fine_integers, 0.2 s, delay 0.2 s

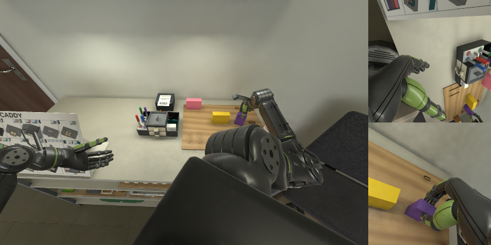R 69 -725 92, 0 0 -100, 28 -96 0, 20, tips 15 29 124, 24 64 125, 6 64 125, -10 40 62, -21 40 56. L 463 -144 183, -43 -88 -20, -28 -8 96, 96, tips 15 12 123, 21 -106 124, 4 -106 125, -13 -107 122, -28 -104 102. Base. Head -58 47. Camera 63 -71 621, 36 -58 -73, -85 -53 0
6881,-72472,9189,-31086,-4483,51,1970,1544,2902,12394,2415,6374,12513,647,6370,12508,-963,3999,6204,-2088,3985,5583,46336,-14449,18278,16712,-5864,-1740,9600,1504,1202,12308,2111,-10570,12422,401,-10624,12529,-1255,-10689,12155,-2815,-10439,10221,0,0,0,-10121,8210

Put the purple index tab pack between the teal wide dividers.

6878,-72491,10952,-31088,-4484,49,495,1713,4586,11860,2287,5463,12307,620,5465,12203,-961,4000,5813,-2096,4020,5300,46332,-14442,18276,16708,-5859,-1743,9600,1501,1196,12309,2111,-10564,12424,401,-10618,12530,-1256,-10692,12154,-2815,-10436,10223,8,3,3,-10117,8210
